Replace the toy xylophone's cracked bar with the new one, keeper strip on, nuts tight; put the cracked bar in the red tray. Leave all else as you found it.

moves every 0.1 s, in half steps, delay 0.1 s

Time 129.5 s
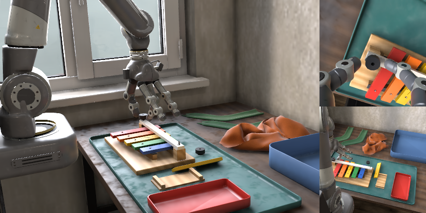C515 R481591568500600500555500417042t500467676i530625657m500532678r470625657e430460511

R498500500500594500500
R500500500500594500500
R500500500500594500500
R500500500500594500500
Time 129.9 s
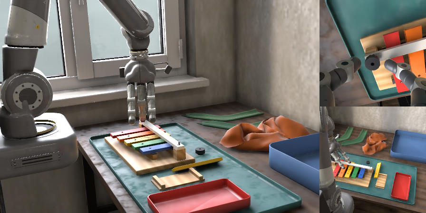C515 R481591568500600500486500401042t500467676i530625657m500532678r470625657e429460511

R500500500500594500500
R500500500500580500500
R500500500498560500500
R500500500498534500500
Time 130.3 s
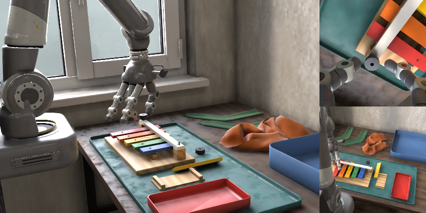C515 R481591568500600500432500427042t500467676i530625657m500532678r470625657e428460512

hold
hold
Rt500502500m500498500
Rt500504500m500495500
hold
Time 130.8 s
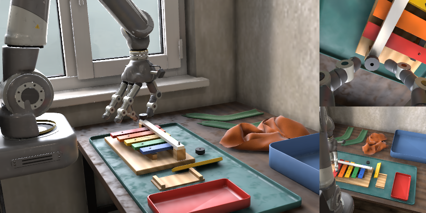C515 R481591568500600500428500430040t500467676i530625657m500531678r470625657e429460512

Rt500504500m500495500
Rt500504500m500495500
Rt500504500m500495500
Rt500504500m500495500
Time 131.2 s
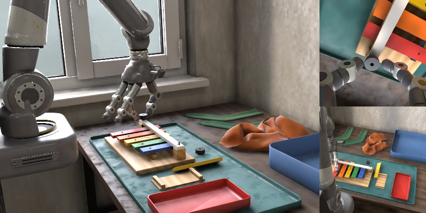C515 R481591568500600500428500430029t500472675i530625657m500525678r470625657e429460512

Rt500504500m500495500
Rt500499500m500495500
Rt500504499i500499501m500493498r500499501
Rt500511496i500493506m500482493r500496504
Rt500519493m500473487r500492507
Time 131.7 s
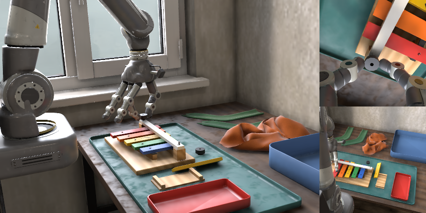C515 R481591568500600500428500430023t500474675i530623658m500520678r470624658e428460512

Ri500492506r500491507e504500494
R500500500500484500500t500519493i500492506m500473488r500492506
R500500500502464500500i500492506r500492506
R500500502502438500500i500492505r500492505
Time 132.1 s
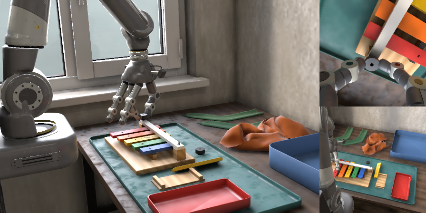C515 R481591568500600500438500421021t500476675i530613666m500520677r470613666e429460511

R500498500500418500500i500492505r500492505
R500498500500408500500i500492505r500493504
R500500500500406500500i500492505r500493504
R500500500500406500500i500492505r500493504
